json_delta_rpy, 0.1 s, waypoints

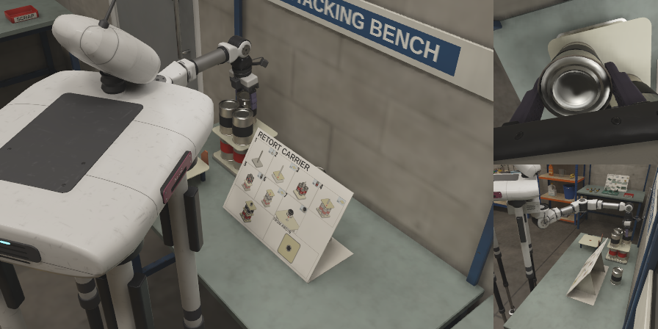R 933 -58 1019, 11 -8 -99, -58 -81 0, 73. Base. Camera -739 -572 2040, 77 24 -60, 29 -96 0

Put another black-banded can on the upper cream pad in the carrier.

{"arm": {"position": {"x": -2.4, "y": -0.7, "z": -1.9}, "rotation": {"roll": -0.2, "pitch": 0.0, "yaw": 0.0}, "grip": 0.57}, "base": {"forward": -0.1, "left": -0.2, "turn_left": 0.0}}
